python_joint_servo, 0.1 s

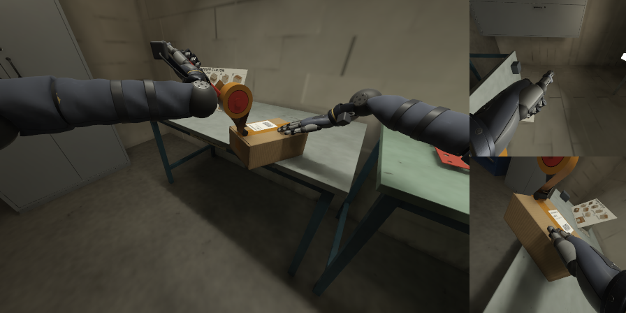R joints 113 53 -108 76 124 -54 -31, 644 -284 857, 11 9 -99, 69 71 14, 30, tips 55 104 75, 27 145 96, 4 154 102, -18 145 97, -40 123 85. L joints 122 21 -107 92 11 -81 -135, 680 77 1165, 75 -32 58, -55 -79 27, 0, tips 65 -95 80, 22 -44 67, 5 -40 67, -12 -38 67, -29 -43 72. Torso joints 425. Base. Head -3 34. Camera 136 -4 1156, 83 -4 -56, -5 -100 0
right.servo_j([1.979, 0.926, -1.881, 1.318, 2.159, -0.947, -0.540])
right.gripper.move(0.030)
right.move_thumb(0.055, 0.104, 0.075)
right.move_index(0.027, 0.145, 0.096)
right.move_middle(0.004, 0.154, 0.102)
right.move_ring(-0.018, 0.145, 0.097)
right.move_little(-0.040, 0.123, 0.085)
left.servo_j([2.123, 0.360, -1.868, 1.609, 0.186, -1.418, -2.362])
left.gripper.move(0.000)
left.move_thumb(0.065, -0.095, 0.080)
left.move_index(0.022, -0.044, 0.067)
left.move_middle(0.005, -0.040, 0.067)
left.move_ring(-0.012, -0.038, 0.067)
left.move_little(-0.029, -0.043, 0.072)
torso.move(0.425)
base.move(0.000, 0.000, 0.000)
head.move(-0.054, 0.592)

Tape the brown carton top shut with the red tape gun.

right.servo_j([1.970, 0.886, -1.905, 1.277, 2.152, -1.002, -0.537])
right.gripper.move(0.016)
right.move_thumb(0.056, 0.104, 0.075)
right.move_index(0.027, 0.145, 0.095)
right.move_middle(0.006, 0.128, 0.122)
right.move_ring(-0.018, 0.145, 0.098)
right.move_little(-0.040, 0.124, 0.084)
left.servo_j([2.083, 0.428, -1.885, 1.694, 0.108, -1.481, -2.227])
left.move_thumb(0.064, -0.096, 0.079)
left.move_index(0.022, -0.044, 0.065)
left.move_middle(0.005, -0.041, 0.064)
left.move_ring(-0.011, -0.039, 0.064)
left.move_little(-0.029, -0.043, 0.070)
